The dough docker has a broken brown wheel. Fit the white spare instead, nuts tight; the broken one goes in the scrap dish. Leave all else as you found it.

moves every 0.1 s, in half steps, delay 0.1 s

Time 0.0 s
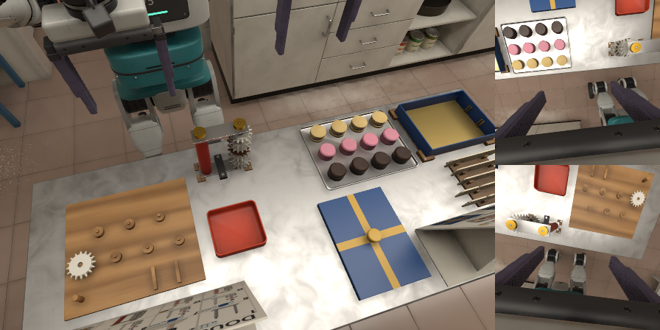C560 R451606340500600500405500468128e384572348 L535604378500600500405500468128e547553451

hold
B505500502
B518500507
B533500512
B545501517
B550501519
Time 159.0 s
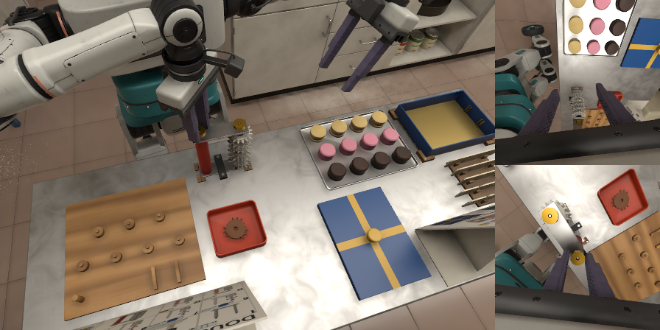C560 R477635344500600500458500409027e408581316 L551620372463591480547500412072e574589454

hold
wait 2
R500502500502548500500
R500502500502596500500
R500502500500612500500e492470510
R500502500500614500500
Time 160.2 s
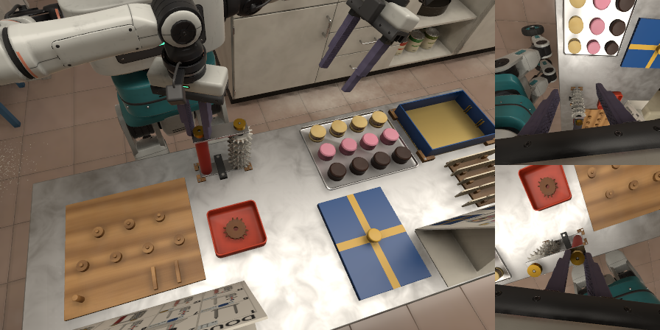C560 R477635344500600500408500540027e405569321 L551620372463591480547500412072e574588454

R500502500500614500500
R500502500500614500500
R500502500500614500500e498462526
R500502500500614500500
R500502500500614500500
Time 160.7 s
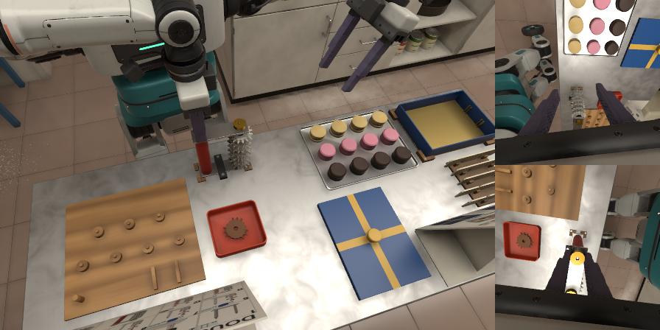C560 R477635344501600500494500600027e404558327 L551620372463591480547500412072e574588454

R500502500500614500500
R500502500500614500500e502462538
R500502500500614500500
R500502500500614500500
R500502500500614500500e508464546
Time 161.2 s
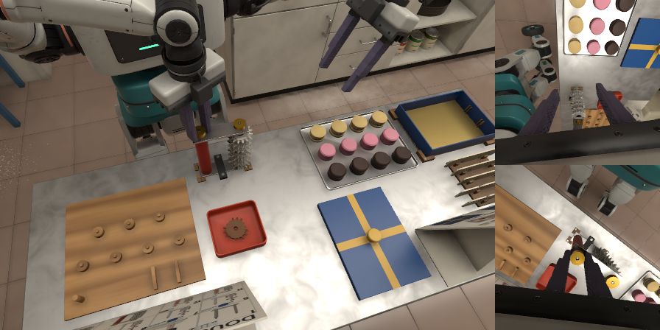C560 R477635344500600499585500552027e404549337 L551620372463591480547500412072e574588454

R500502500500614500500
R500502500500614500500
R500502500500614500500e512476540
R500502500500614500500e508488524
R500502500500606500514e506494516
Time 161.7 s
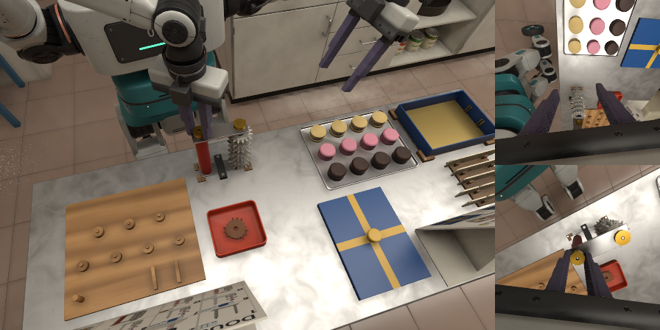C560 R477635344500600500586500448027e407542348 L551620372463591480547500412072e574588454

R500502500500566500508
hold
R500500500500502500500
hold
hold
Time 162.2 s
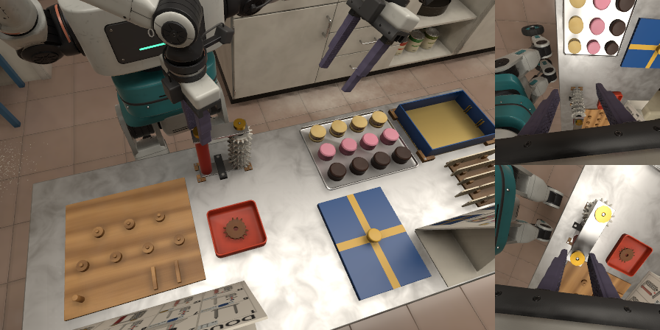C560 R477635344500600500558500419035e407541350 L551620372463591480547500412072e574589454

R500500500500492500500
R500500500500452500500
R500500500500408500500
R500500500500388500500
R500500500500386500500
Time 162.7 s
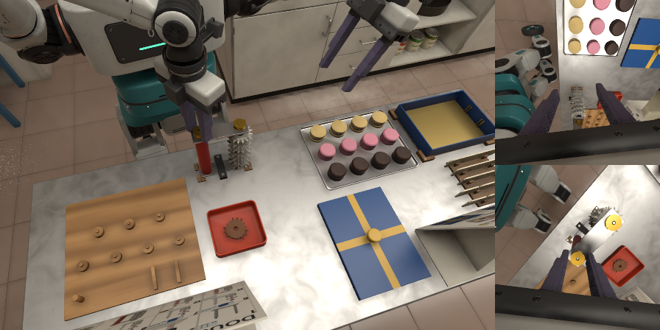C560 R477635344500600500589500454035e405546342 L551620372463591480547500412072e574589454

R500500500500386500500
R500502500500386500500
R500502500500386500500
R500500500500386500500e498532468
R500500500500386500500
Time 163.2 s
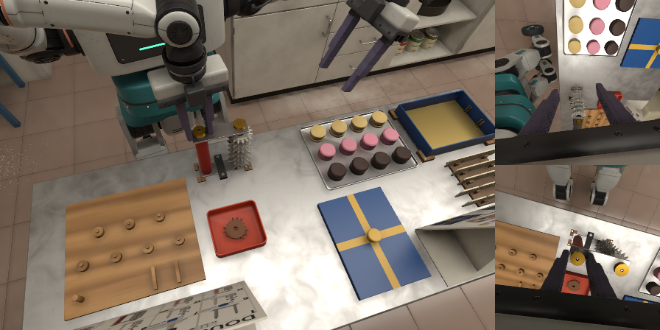C560 R477635344500600500582500558035e404556330 L551620372463591480547500412072e574589454

R502500500500386500500
R500500500500386500500
R500500500500386500500e502532476
R500500500500386500500
R500500502500386500500
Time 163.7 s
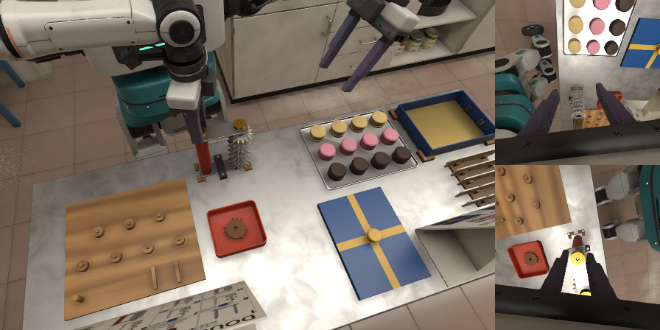C560 R477635344500600500486500599035e405565323 L551620372463591480547500412072e574588454

R500502500500386500500
R500502500500386500500e506530484
R500500500500386500500
R500500500500386500500
R500500500500386502500
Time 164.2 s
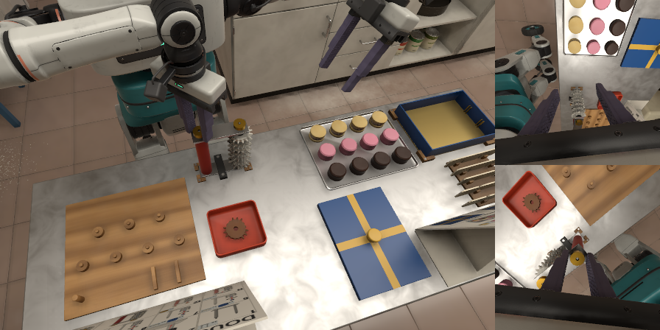C560 R477635344501600500406501534035e406575318 L551620372463591480547500412072e574589454

R500500500500386502500e512524492
R500502502500386500500
R500500500500386500500
R498500500498386500500
R500500500498394500483e506510498
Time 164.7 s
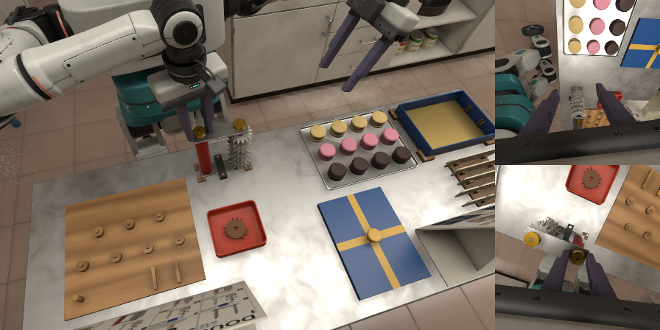C560 R477635344500600501426500432035e409583315 L551620372463591480547500412072e574589454

R500500500500434500500
R500500500500478500500
hold
hold
hold
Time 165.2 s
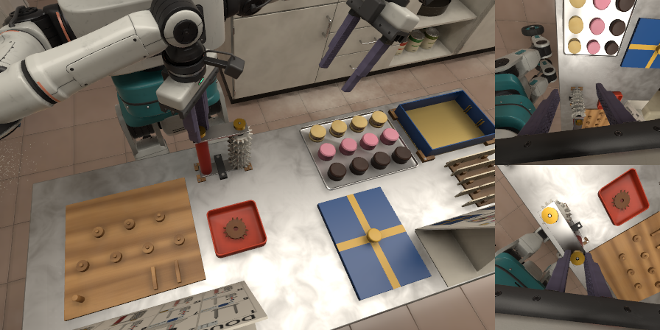C560 R477635344500600500459500409026e409583315 L551620372463591480547500412072e574589454

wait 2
R500502500500548500500
R500502500500596500500e492472508
R500502500500612500500
R500502500500614500500
R500502500500614500500
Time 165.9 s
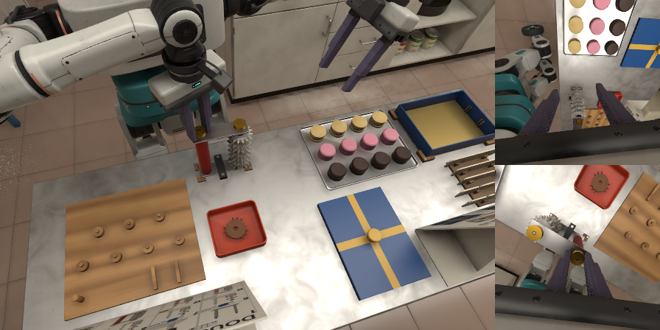C560 R477635344500600500411500455026e407577317 L551620372463591480547500412072e574588454

R500502500500614500500e492468514
R500502500500616500500
R500502500500616500500
R500502500500614500500e494466518
R500502500500614500500
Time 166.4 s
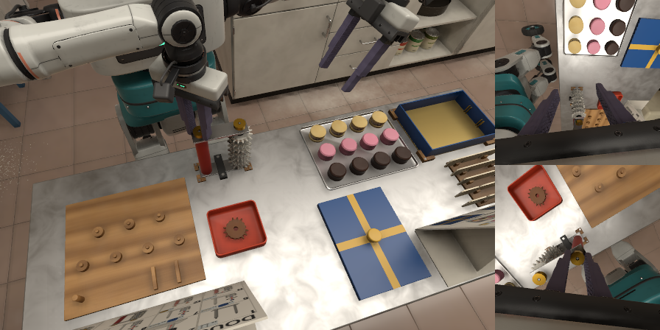C560 R477635344500600500419500559026e405568321 L551620372463591480547500412072e574589454

R500502500500614500500
R500502500500614500500e496464524
R500502500500614500500
R500502500500614500500
R500502500500614500500e500462530
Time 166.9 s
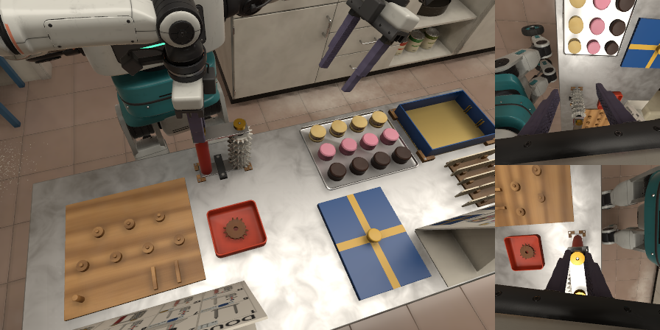C560 R477635344500600500515500599026e404559327 L551620372463591480547500412072e574589454

R500502500500614500500
R500502500500614500500
R500502500500614500500
R500502500500614500500e508462546
R500502500500614502500
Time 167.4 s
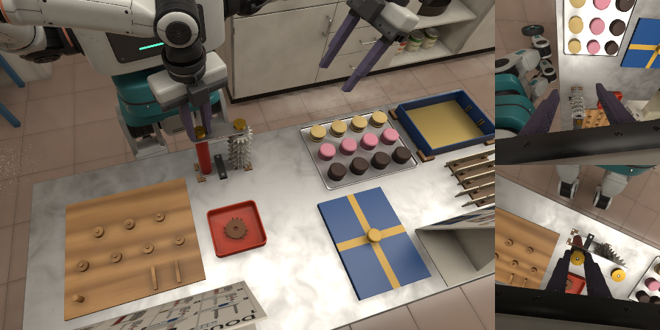C560 R477635344501600500595499533026e404549337 L551620372463591480547500412072e574588454

R500502500500614502500
R500502500500614502500
R500502500500614502500
R500500500500606502515e510482532
R500500500500566502510
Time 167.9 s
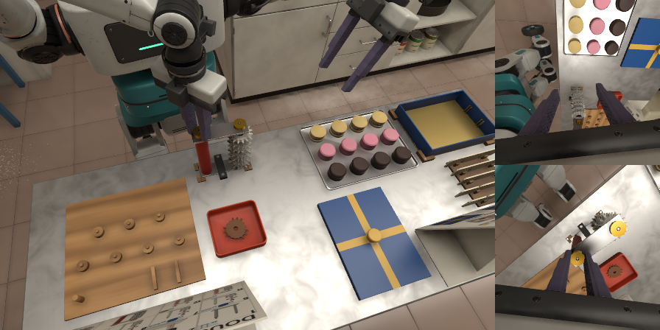C560 R477635344500600500573500432025e407542349 L551620372463591480547500412072e574588454

R500500500500524502500
hold
R500500500500490500500
R500500500500450500500
R500500500500406500500
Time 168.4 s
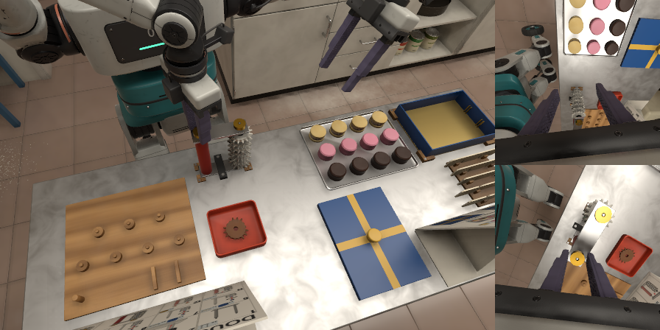C560 R477636344500600500564500423035e407542347 L551620372463591480547500412072e574588454

R500500500500388500500
R498502500500384500500
R500502500500384500500
R500500500500384500500
R500500500500384500500
